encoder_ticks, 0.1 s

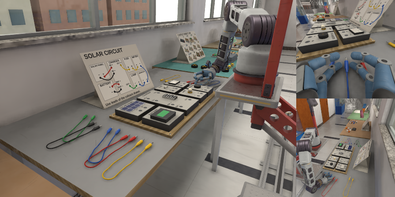R joints 62 74 85 43 85 -75, 584 -299 29, 31 89 -34, 95 -33 0, 23, tips 18 -20 131, 18 19 130, -18 18 147, -18 -18 146. Torso joints 498. Base. Camera 128 991 451, 51 -78 -37, -84 -54 -1
2757,2894,3014,2541,3010,1197,23,18,-20,131,18,19,130,-18,18,147,-18,-18,146,498,0,0,2048

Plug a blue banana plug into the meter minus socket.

2757,2896,3013,2541,3010,1197,23,18,-20,130,18,20,131,-18,18,147,-18,-18,146,498,0,0,2048
